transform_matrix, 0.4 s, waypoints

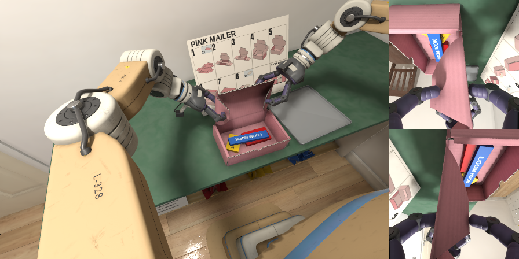R 477 -70 157, -9 74 -67, -100 -3 9, 38, tips 0 -27 130, 0 27 131. L 480 69 153, -10 -74 -66, 99 -5 -10, 36, tips 0 27 130, 0 -26 130. Base. Camera 128 240 610, 55 -11 -83, -30 -95 -7
right matrix: -0.047 -0.995 -0.087 0.477 -0.672 -0.034 0.740 -0.070 -0.739 0.093 -0.667 0.157; gripper: 0.038; thumb: 0.000 -0.027 0.130; index: 0.000 0.027 0.131
left matrix: -0.040 0.994 -0.102 0.480 0.668 -0.049 -0.743 0.069 -0.743 -0.098 -0.662 0.153; gripper: 0.036; thumb: 0.000 0.027 0.130; index: 0.000 -0.026 0.130
base: 0.000 0.000 0.000

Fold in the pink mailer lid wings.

right matrix: -0.070 -0.996 -0.062 0.478 -0.670 0.001 0.743 -0.067 -0.739 0.094 -0.667 0.158; gripper: 0.036
left matrix: -0.060 0.995 -0.074 0.481 0.670 -0.015 -0.742 0.064 -0.740 -0.094 -0.666 0.155; gripper: 0.037; thumb: 0.000 0.026 0.130; index: 0.000 -0.027 0.131
